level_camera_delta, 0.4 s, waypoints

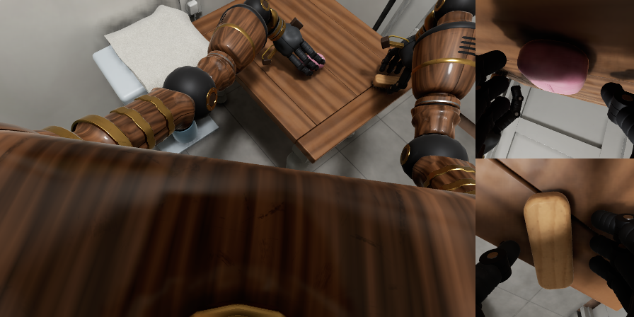R 467 587 488, 0 100 2, 21 -2 98, 61, tips 0 -40 145, 23 39 146, 0 39 146, -23 39 146. L 227 589 573, 77 63 -3, -16 24 96, 82, tips 0 51 145, 23 -49 147, 0 -49 147, -23 -49 147. Head 8 69. Camera 1074, 0 93 36, 100 0 0

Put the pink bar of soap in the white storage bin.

R499507499500500500501t500500500i500500500m500500500r500500500 L499508499500500500501t500500500i500500500m500500500r500500500
